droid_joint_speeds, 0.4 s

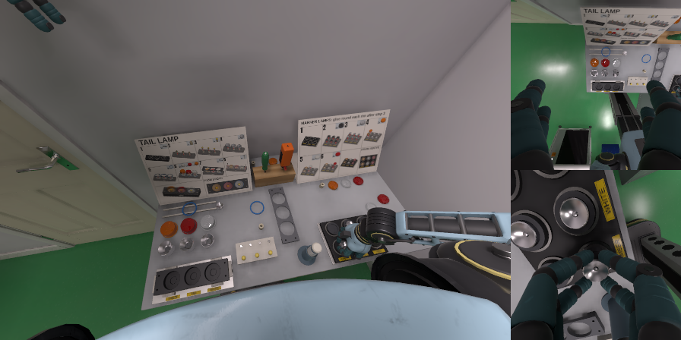R joints 43 96 -103 133 -136 47 76, 204 -354 64, 0 0 -100, -94 35 0, 4, tips 19 -10 130, 19 11 130, -19 13 130, -19 -13 130. L joints 148 24 -135 48 -43 115 -77, 490 284 646, 0 0 -100, 0 -100 0, 112, tips 19 66 131, 19 -66 131, -19 -66 131, -19 66 131. Torso joints 872. Base. Head -10 54. Camera 125 -14 713, 58 -11 -81, -18 -98 0

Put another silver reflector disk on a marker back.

[-0.01, -0.04, -0.01, -0.04, -0.02, -0.02, 0.02, 1.00, 0.000, 0.000, 0.000, 0.000, 0.000, 0.000, 0.000, 0.000, 0.000, 0.000, 0.000, 0.000, 0.00, 0.00, 0.00, 0.00, 0.00, 0.00, 0.00, 0.00, 0.000, 0.000, 0.000, 0.000, 0.000, 0.000, 0.000, 0.000, 0.000, 0.000, 0.000, 0.000, 0.000, 0.000, 0.000, 0.000, 0.00, 0.00]
